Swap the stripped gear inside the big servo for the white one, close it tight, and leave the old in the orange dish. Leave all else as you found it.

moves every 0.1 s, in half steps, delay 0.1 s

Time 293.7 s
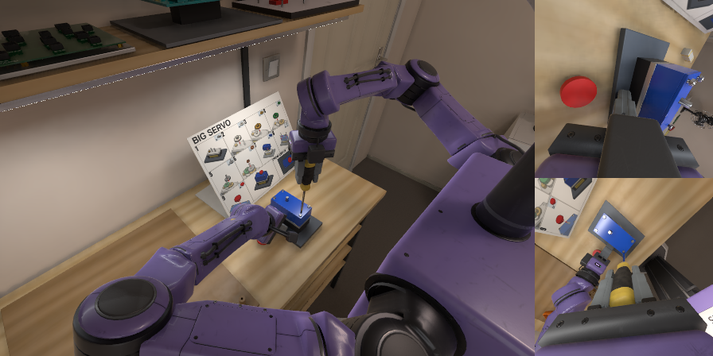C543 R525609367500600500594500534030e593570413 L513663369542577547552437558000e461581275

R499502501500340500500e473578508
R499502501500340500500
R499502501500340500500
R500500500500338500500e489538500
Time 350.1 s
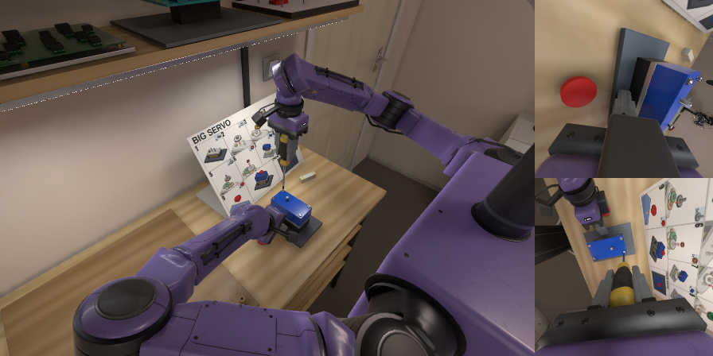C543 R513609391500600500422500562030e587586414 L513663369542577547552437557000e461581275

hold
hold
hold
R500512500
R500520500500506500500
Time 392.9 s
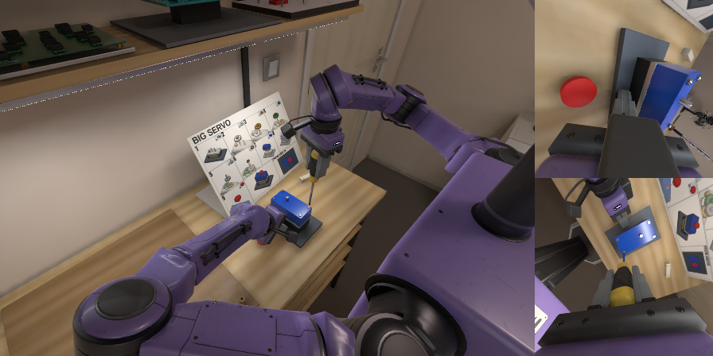C543 R532609374500600500432500573030e596585418 L513663369542577547552437557000e461581275

hold
R499500501500472500500
hold
hold
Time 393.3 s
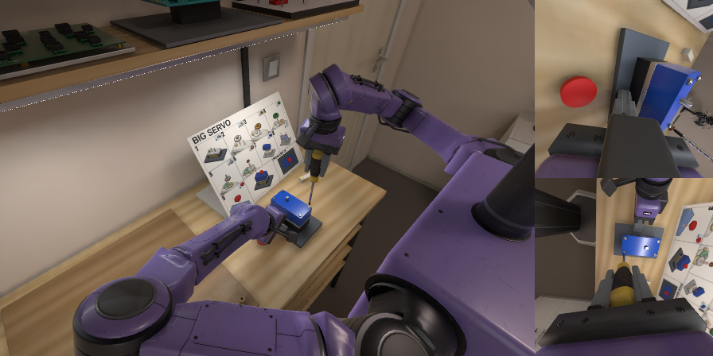C543 R532609374500600500409500542030e595587418 L513663369542577547552437557000e461581275

hold
R499512501
R499520501500508500500
R499522501499546499500
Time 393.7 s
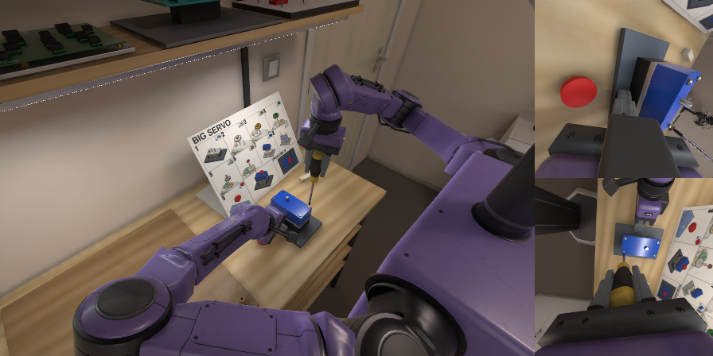C543 R532610374500600500409500541030e595588418 L513663369542577547552437557000e461581275

R500514503500594500500
R500508503500632500500
R500506503499652499500e526440502
R499506504500658497500
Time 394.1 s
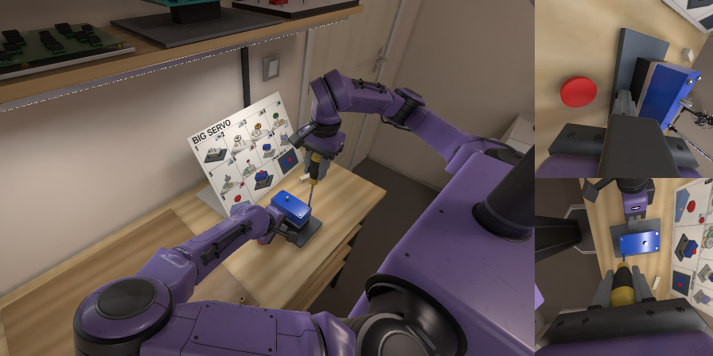C543 R532611374499600500437499578030e599582419 L513663369542577547552437557000e461581275

R499506504498660496500
R500506503500662497500e522430491
R500506503500662497500
R500506503499662499500
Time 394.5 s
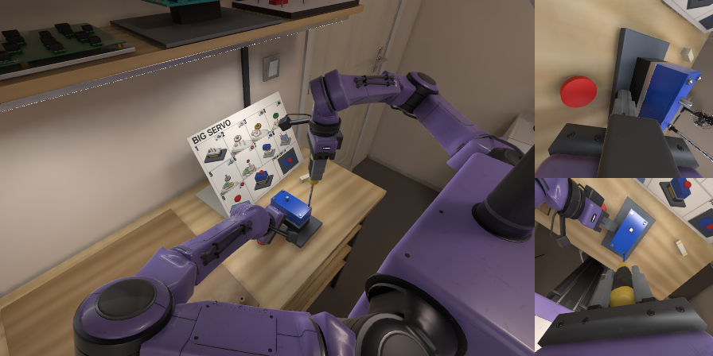C543 R532611374499600500517500599030e602571418 L513663369542577547552437557000e461581275

R500506503499662499500e521432481
R500506503499662499500
R501506501499662499500e519434474
R501506501499662499500
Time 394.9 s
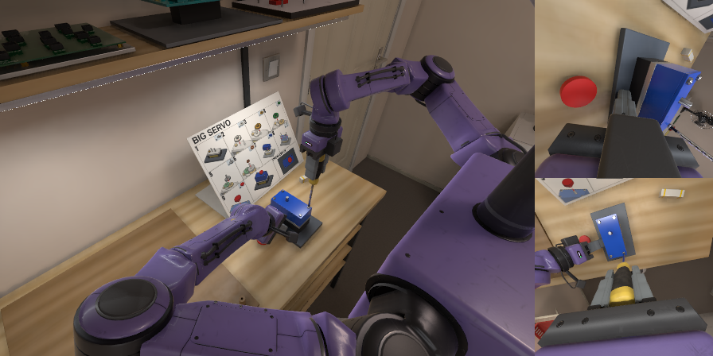C543 R532611375499600501585500552030e606560415 L513663369542577547552437557000e461581275

R500506500499662499500e516434466
R500506500499662499500
R500506500499664499500e512436459
R500506500499664499500
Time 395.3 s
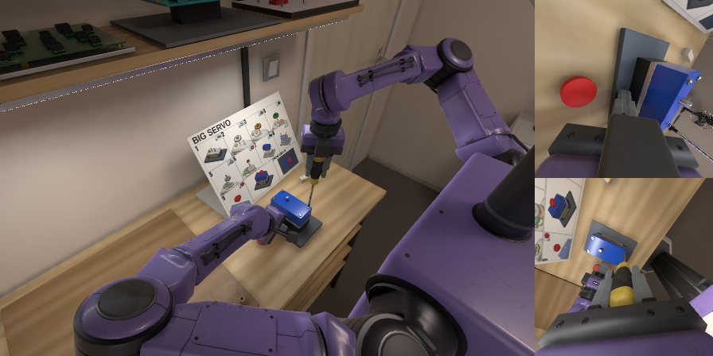C543 R532611374499600501595501470030e608550409 L513663369542577547552437557000e461581275

R500506500499664499500
R499506501499662499500e509436445
R499506501499662499500
R499506501499662499500e504442435
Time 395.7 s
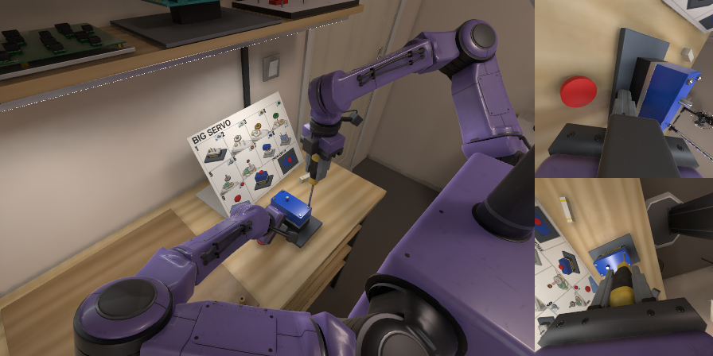C543 R532612374500600500539500408030e610540400 L513663369542577547552437557000e461581275

R499506501500662500500
R500506500500662500500e500444422
R499506501500662500500
R499506501500664500500
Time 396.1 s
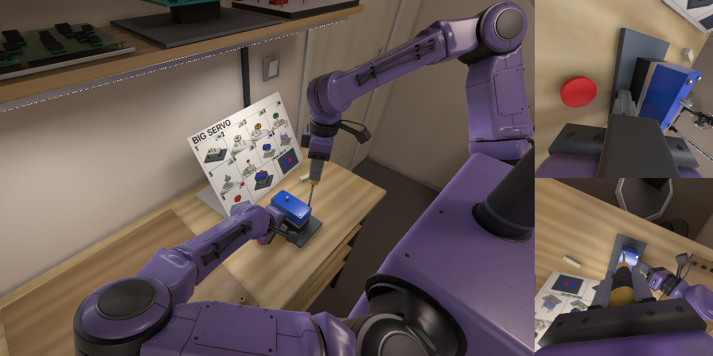C543 R532612374500600500456500410030e610531389 L513663369542577547552437557000e461581275

R499506501500664500500e493464427
R499506501500664500500e495480453
R497506503500662500500e495494482
R499506504500662500500e495494485
